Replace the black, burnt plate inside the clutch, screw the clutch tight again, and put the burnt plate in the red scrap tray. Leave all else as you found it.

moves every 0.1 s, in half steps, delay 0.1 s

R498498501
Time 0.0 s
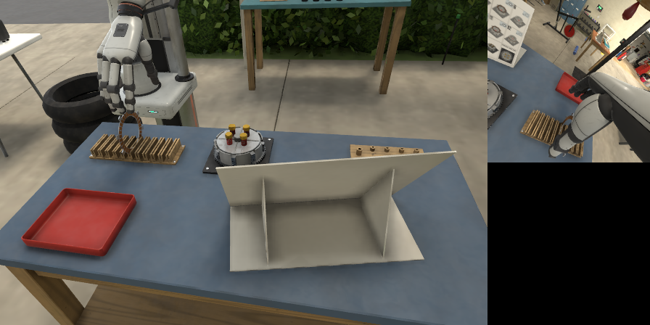C540 R424600459500600499475500403137t521485675i530648677m506649678r482650673l460647646e380527584

hold
Ri501500500m501500500r500485502l500497502
Ri503500500m502500500r501441491l502469509
Rm503500500r502417458l509424494
Ri502501500r503434425l510416453
Rr502472437l506450436
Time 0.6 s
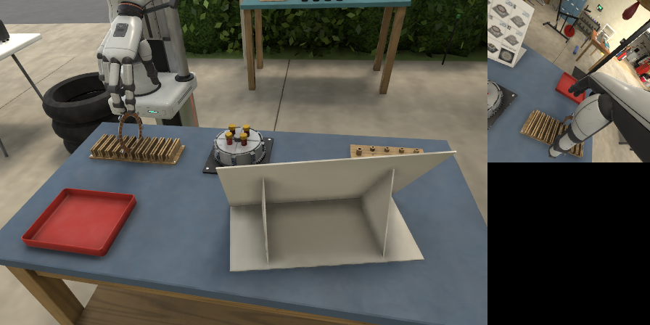C540 R424600459500600500475500403137t521485675i533648677m508649678r484570643l467583648e380527584

Rr501496470l501489454
Rl500502481
Rr500500497
R498494501l501500497
R498478501l501500498e500482500
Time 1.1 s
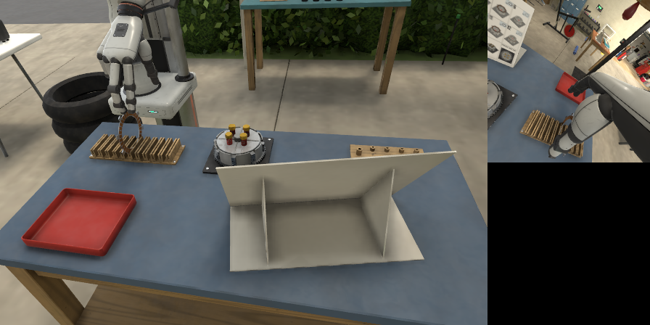C540 R424600459500600500475500403137t521484675i533648677m509649678r485557595l469555587e380527584

R498462501e500464500
R498452501e500456500
R499458504e500458500
R499466502e500460500
R498482501e500476500
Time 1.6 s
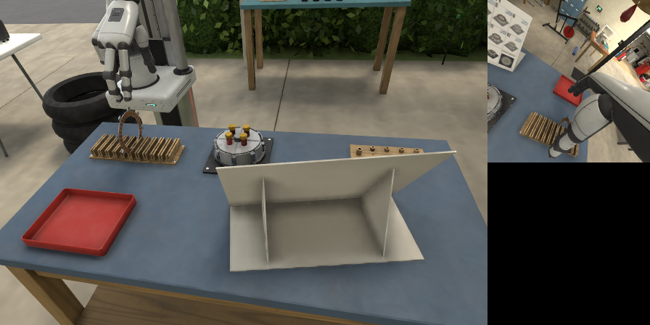C540 R424590459500600500475500403137t521484675i533648677m509649678r486557594l470555585e380518584

hold
hold
hold
hold
hold
B500504500
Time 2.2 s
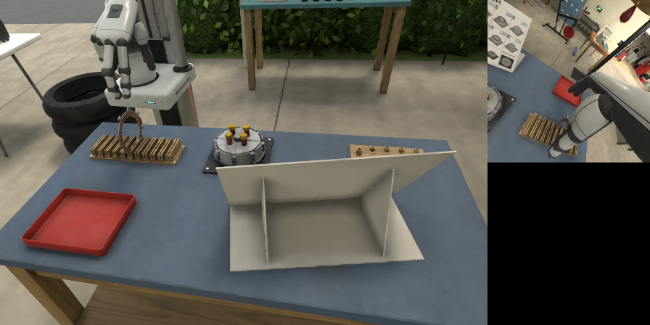C540 R424589459500600500475500403137t521484675i533648677m509649678r486557594l470555585e380515584

B499512501
B498522502
B498531503
B497540503
B496547504
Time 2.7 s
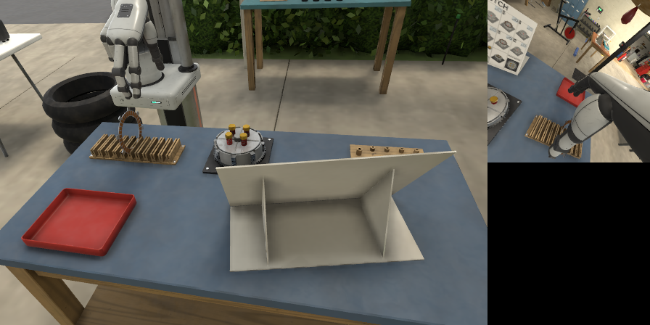C540 R432588458501600499475500403137t521484675i533648677m509649678r486557594l470555585e388515583

B496553504
B496560505
B495565506
B495568506
B495568505
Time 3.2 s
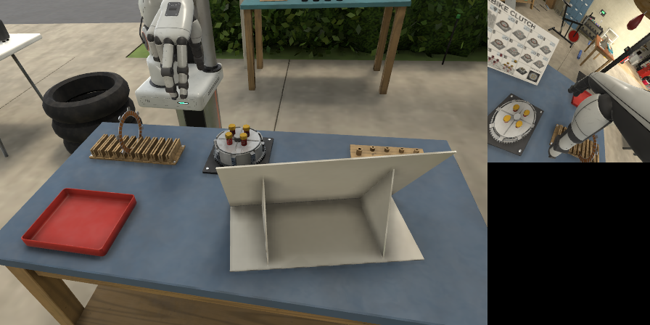C540 R465589453500600499477500403137t521484675i533648677m509649678r486557594l470555585e418515578

B495568506
B494569506
B495568506
B495564505
B496559505
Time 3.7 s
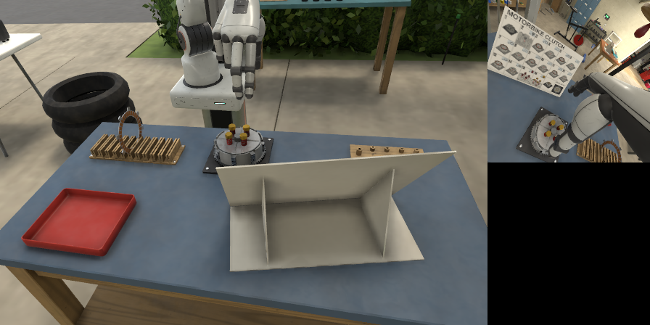C540 R504589448500600500479500402137t521484675i533648677m509649678r486557594l470555585e455515572

B496553505
B496546504
B497538503
B498529502
B499520502
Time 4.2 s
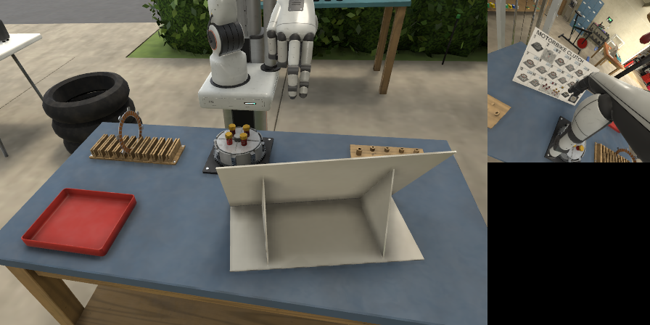C540 R534589446500600500481500402137t521484675i533648677m509649678r486557594l470555585e482515568

B499511501
hold
hold
hold
hold
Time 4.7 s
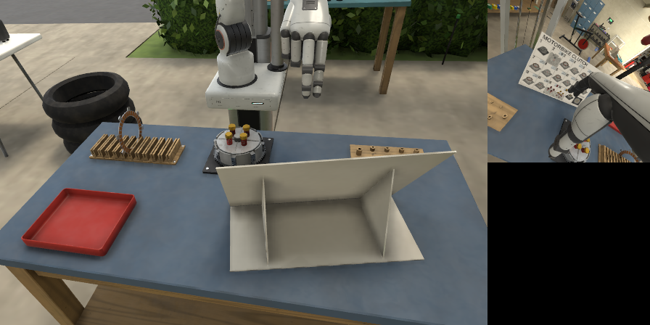C540 R540588445500600500481500402137t521484675i533648677m509649678r486557594l470555585e488515567

hold
hold
hold
R479502506500512500500t500503501i500497501m500497500
R459508511500526500500t500508502i500491501m500492500
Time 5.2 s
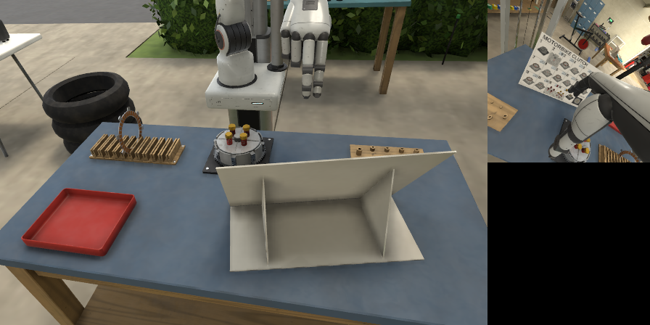C540 R539589445500600500480500402137t521484675i533648677m509649678r486557594l470555585e488515567

R442512513500538500500t500512501i500488500m500488500
R426518517500548500500t500512500i501491499m500488500
R412522521499558502500t500510499i501491499m500488500
R401526524499564502500t500510500i500488500m500488500
R399530523501566502500t500513500i500487500m500488500
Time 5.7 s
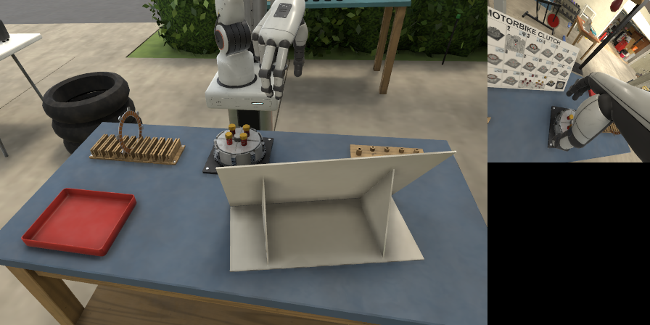C540 R521594450501600499441500420108t522502676i534630678m509631678r486557594l470555585e486515570

R399534523503570503500t500513500i500487500m500488500
R401536522503568503500t500511500i500488500m500488500
R406538521501566504500t500510500i500488500m500488500
R416534520501558504500t500510500i500488500m500488500
R428530518503550503500t500509500i500489500m500488500
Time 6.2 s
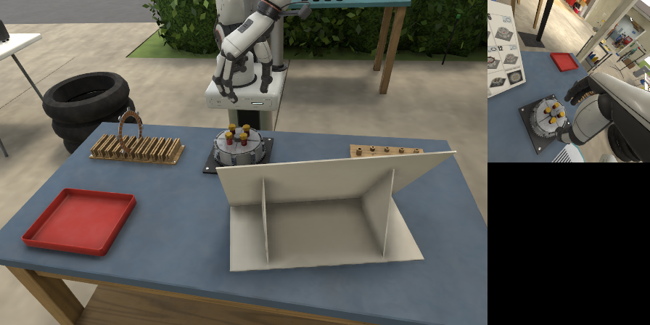C540 R495603456501600499405501469068t522520677i534609678m509611678r486557594l470555585e487516566

R443522514503538503500t500509500i500495500m500495500
R457518510503528503500t500508500i500497500m500495500
R477508506501516502500t500509498i499494499m500494498r500501499l500501498
Rt499500500i500499500m500498500r500501500l500501500
Rt500502500i500499500m500498500
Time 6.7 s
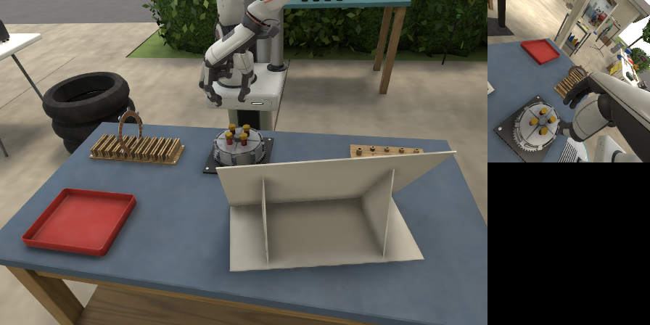C540 R485608459501600500400501496042t522535676i533597677m509598677r486557593l469556584e488516561

Rt501517497i499493499m500492498r500500498l501500498
Rt500500501i500501500m500501500r500500501l501500500
Rt500495501r500500501
R497498503i501505501
Rt500497500
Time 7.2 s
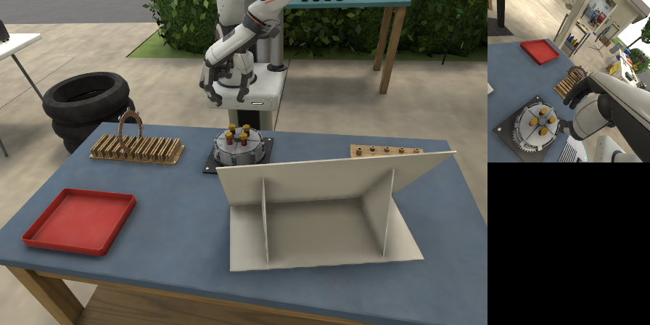C540 R485608459500600500400500496043t521535677i533599678m509599677r486557594l470556585e489516560

hold
hold
R498508501500528500500t500506500i500494500m500495500
R498514501500558500500t500512500i500489500m500490500
R499520498500572500500t500503500i500497500m500497500
R498518499500576500500t501511497i499495498m500495498r500500498l500500498
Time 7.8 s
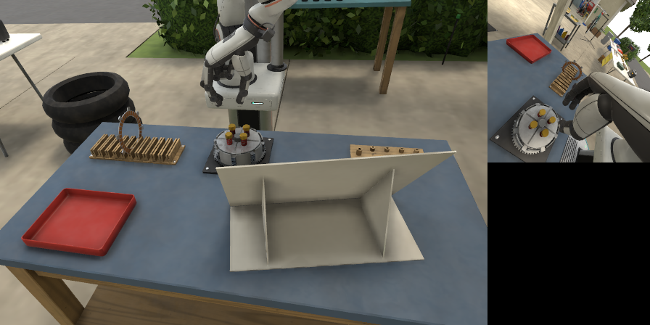C540 R484609459500600500401500516033t522540676i534593678m509594678r486557594l470556585e490517554

R498518499502578501500t499500500i500497500m500498500r500499500l500499500
R498518499502578501500t500501501m500497501r500500501
R498520499501578498500t499499502i500498501m500498502r500500501
R498518501501580498500t501509498i499495499m500496499r500501499l501501499
R498516501501578498500t503527491i498486495m499487494r500500496l501501497
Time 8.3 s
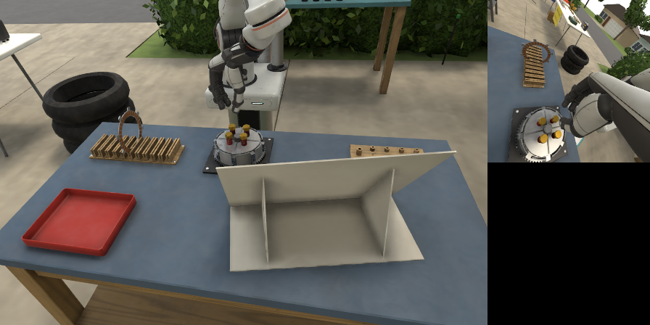C540 R484614458500600499437500578024t521544677i534588678m509590678r486557594l469555585e492524534

R498518501500578500500t500499500i500501500m500499500r500500501l501500500
R496518501500578500500i501506502r500500502l500500501
R498516501499578498500l500500502
R497514503499578498500
R497514503499576498500
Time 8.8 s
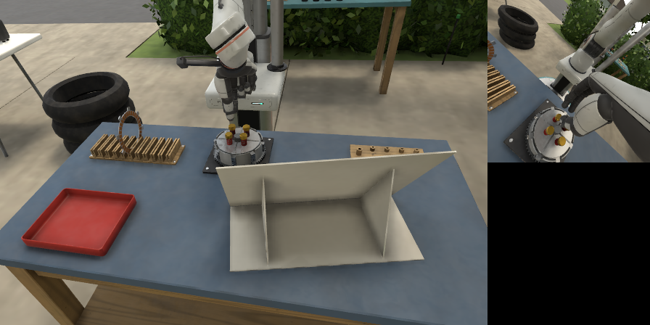C540 R484619458499600500506500600020t522547676i533587678m509587678r486557594l470556584e486529524

R497516503499572498500
R499514504499564498500
R499508502497538497500
R499502502497514497500
R499498502
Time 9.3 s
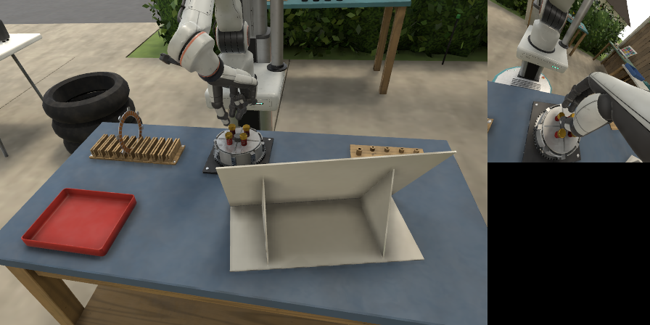C540 R484624458500600501560500580021t521545676i533588678m509587678r486557594l470556585e480529525

hold
hold
hold
R495508503499500491500
R493518502499500483500
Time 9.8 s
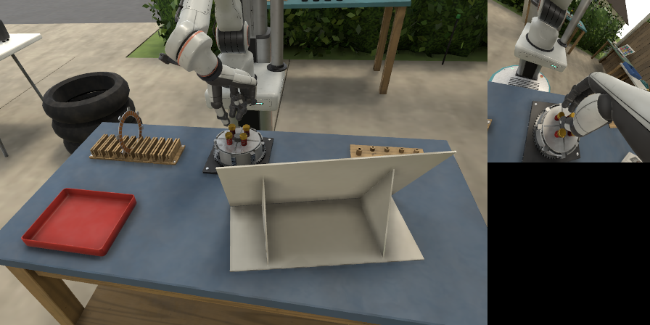C540 R484624458501600500561500580021t521545676i533588678m509587678r486557594l470556585e479529526

R491522501500500481500
R496520501499500483500
R498520501499500489500
R499518504
R499512504
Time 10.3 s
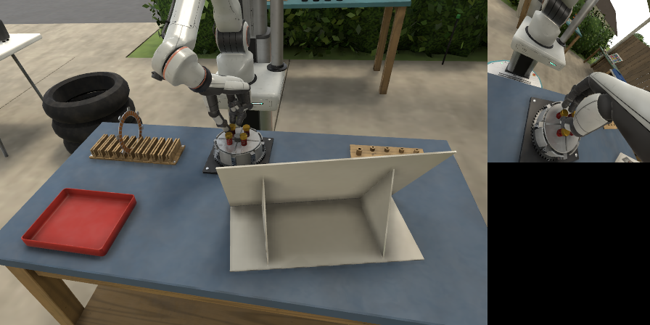C540 R483630457515599499560492580021t521545676i533588678m509587678r486557594l470556585e476531523

hold
hold
Rt500502500i500497500m500497500
Rt500505500i500495500m500495500
Ri500494500m500495500
Rt500504500i500494500m500495500
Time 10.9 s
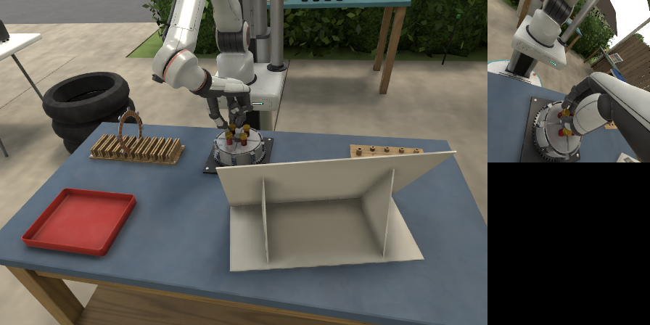C540 R483631457515599499560492580015t522548676i534584678m509584678r486557594l470556585e476531523

Rt500504499i500497499m500498499
Rt501514495i498493497m500494496r500500496l501500497
Rt502524491i497489495m499490494l501500496
Rt503526490i497487495m499488494r500500496
Rt503525491r500500496l501501496
Rm500488495r500500496
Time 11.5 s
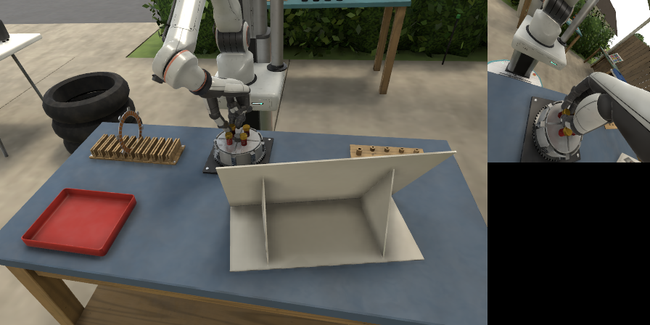C540 R483631457515599499560492580010t521551676i533582678m508582677r486557590l470556581e476531523

Rr500501496l501501497
Rr500501496l500501497
hold
Rr499501496l500501497
hold
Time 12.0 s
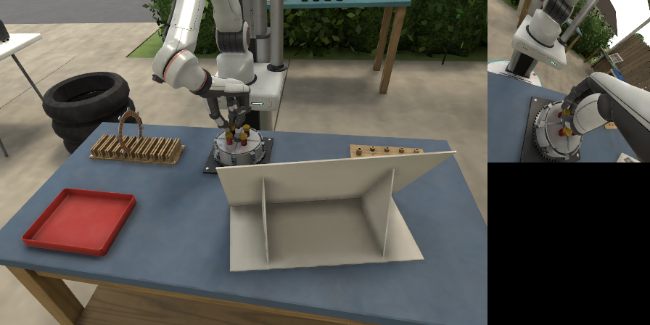C540 R483631457515599499560492580010t522551676i533582678m509582677r486558584l470558576e476531523

R499496502r500501497l500501497
Rr500502498l500501498
hold
hold
R502496501500456500500r499502499
R502496499500410500500
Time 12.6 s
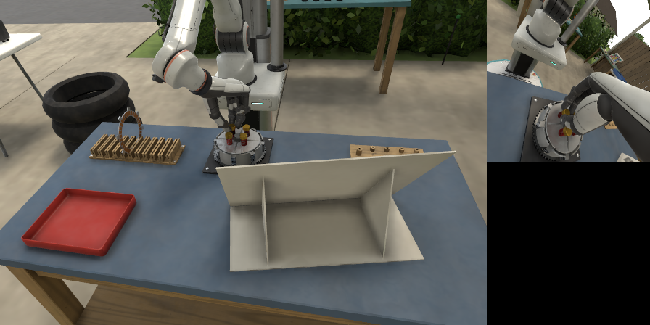C540 R483631457515599499560492580010t522551676i533582678m509582677r486560580l469559572e476531523

R504496499499394502500
R502496501499394502500t497525491i498486495m499491496
R500498500501394502500
R500498500501394502500t492524491i498484494m500495497
R501496502501392504500
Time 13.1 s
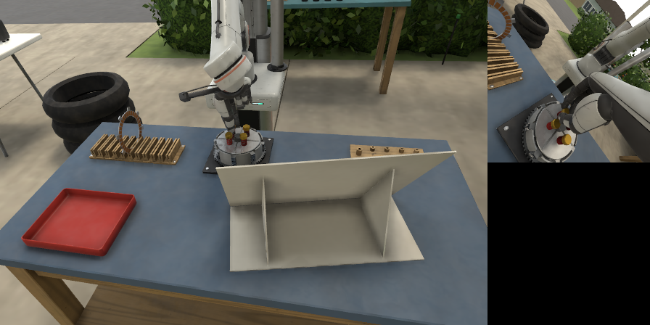C540 R484631457511599510472494596007t529552676i534584678m508577677r485561579l469559572e487534518

R501496504499394504500
R500498506499394502500i497488496m500490495
R500496506500396500500
R500496508498396499500
R500498508498396499500
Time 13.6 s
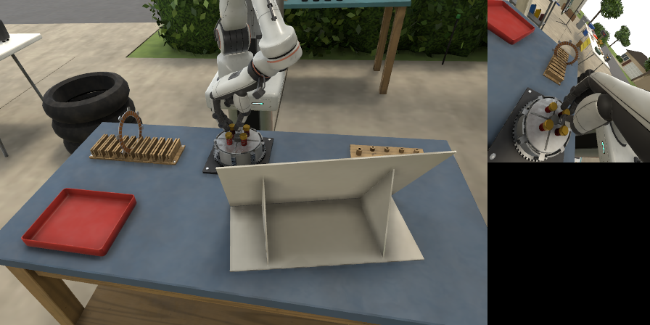C540 R485631458497599514404493527009t522551676i534580677m508581677r485561579l469559572e495524535

R498498508498396499500
R497498510498398499500
R495498509496406499500
R495498509497410497500
R496498507499422498500
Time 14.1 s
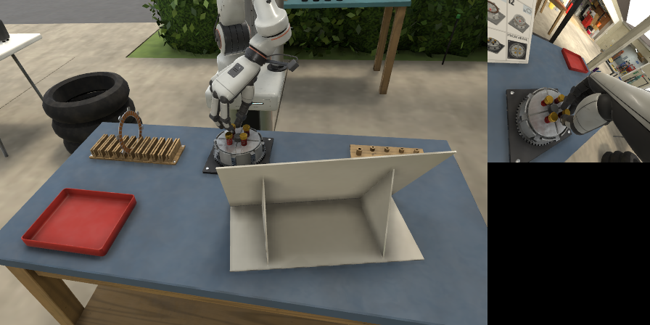C540 R485631458487599505423493436009t522551676i534580677m508581677r485561579l469559572e487516564

R494498506499438498500
R494500506499446496500
R494500506499450496500
R494500505499456496500
R495500503499470496500
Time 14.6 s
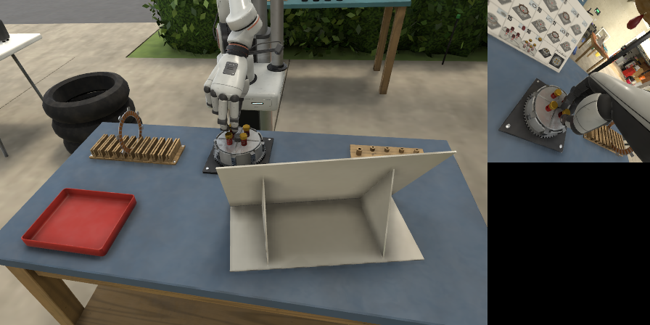C540 R484630459487599497475494403009t522551676i534580678m508582677r485561579l469559572e484516582

R495500503499480496500
R495500503499484498500
R497500503499484498500
R497500503501484498500
R497500503501484496500
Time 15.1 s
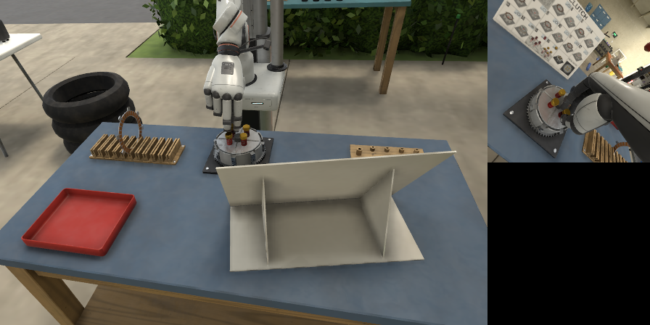C540 R484630459489599494498493400009t521551676i534580678m508582677r485561579l469559572e485516585

R496500501501484496500
R495500503501484496500
R498500501501484498500
R498500501501482498500
R498500501501482496500
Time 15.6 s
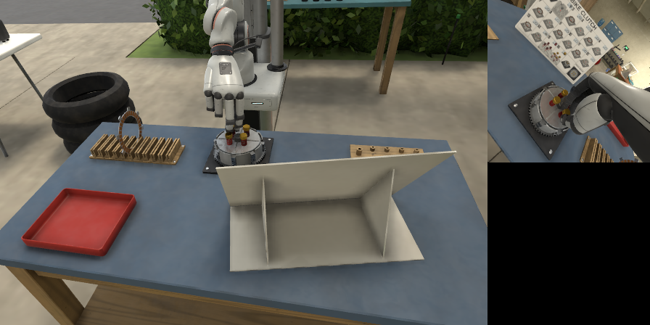C540 R484630459490599492516494401009t521551676i534580678m508582677r485561579l469559572e486516585

R498500501501478496500
R498500501501474498500
R498498501501472498500
R498498499501472498500
R498498499501472498500
